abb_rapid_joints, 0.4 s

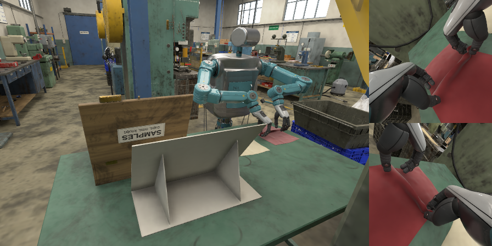R joints 77 37 -88 114 37 -69 64, 493 -84 14, 0 0 -100, 94 34 0, 0, tips 16 43 123, 21 55 125, 4 53 124. L joints 81 28 -92 116 34 -85 89, 478 61 25, 0 0 -100, -100 4 0, 30, tips 15 -24 124, 21 -70 125, 4 -69 125. Torso joints 280. Base. Camera 1268 -909 502, -85 37 -38, 39 92 2
T_ROB_R: MoveAbsJ [76.5,36.9,-87.7,114.1,36.6,-68.8,64.5], vmax, fine, tool0;
T_ROB_R: g_MoveTo 0.0;
T_ROB_R: Set_thumb [15.7,42.7,122.7];
T_ROB_R: Set_index [21.1,55.5,124.8];
T_ROB_R: Set_middle [3.9,53.2,123.7];
T_ROB_L: MoveAbsJ [80.8,28.1,-92.4,115.8,34.2,-85.4,88.5], vmax, fine, tool0;
T_ROB_L: g_MoveTo 30.2;
T_ROB_L: Set_thumb [14.7,-24.3,124.5];
T_ROB_L: Set_index [21.4,-69.8,125.3];
T_ROB_L: Set_middle [4.1,-69.3,125.5];
Set_torso [280.3];
Set_base [0.0,0.0,0.0];

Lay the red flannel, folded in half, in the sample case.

T_ROB_R: MoveAbsJ [76.5,36.8,-87.7,113.9,36.6,-68.7,64.4], vmax, fine, tool0;
T_ROB_R: Set_thumb [18.1,60.0,114.5];
T_ROB_R: Set_index [20.5,42.0,119.5];
T_ROB_R: Set_middle [4.4,48.8,121.9];
T_ROB_L: MoveAbsJ [80.3,28.1,-92.7,115.4,33.5,-85.0,88.6], vmax, fine, tool0;
T_ROB_L: g_MoveTo 52.3;
T_ROB_L: Set_thumb [14.7,-12.9,124.4];
T_ROB_L: Set_index [21.4,-80.5,125.4];
T_ROB_L: Set_middle [4.1,-80.3,125.4];
